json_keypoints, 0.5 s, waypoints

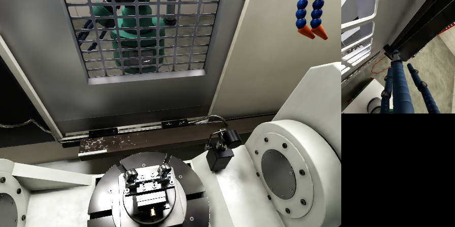R 342 -280 424, 25 -69 -68, 0 -71 71, 60. Camera 1226 -85 957, -62 18 -77, 20 98 6
{"arm": {"points": [312.6, -197.1, 505.8, 342.2, -251.5, 395.5, 342.0, -307.7, 452.0]}}

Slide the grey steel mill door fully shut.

{"done": true}
